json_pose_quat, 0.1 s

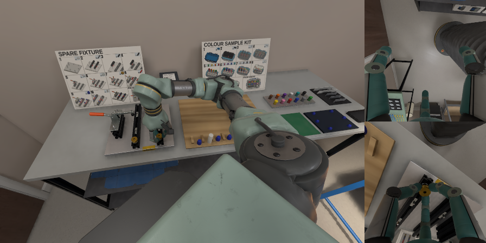R 399 -211 69, 0 0 -100, 51 86 0, 18, tips 0 -17 146, 14 9 146, -15 9 146. L 307 333 323, 0 0 -100, 0 -100 0, 142, tips 0 82 147, 71 -41 147, -71 -41 147. Base. Head -43 49. Camera 82 -53 553, 48 -45 -75, -68 -74 0
{"right": {"position": [0.399, -0.211, 0.069], "rotation": [0.002, -0.264, -0.965, 0.000], "gripper": 0.018, "thumb": [0.000, -0.017, 0.146], "index": [0.014, 0.009, 0.146], "middle": [-0.015, 0.009, 0.146]}, "left": {"position": [0.307, 0.333, 0.323], "rotation": [0.001, 1.000, 0.001, 0.000], "gripper": 0.142, "thumb": [0.000, 0.082, 0.147], "index": [0.071, -0.041, 0.147], "middle": [-0.071, -0.041, 0.147]}, "base": [0.000, 0.000, 0.000], "head": [-0.744, 0.851]}

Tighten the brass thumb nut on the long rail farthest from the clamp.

{"right": {"rotation": [0.002, -0.343, -0.939, 0.000], "gripper": 0.003, "thumb": [0.000, 0.008, 0.132], "index": [-0.014, -0.010, 0.124], "middle": [0.011, -0.011, 0.125]}}
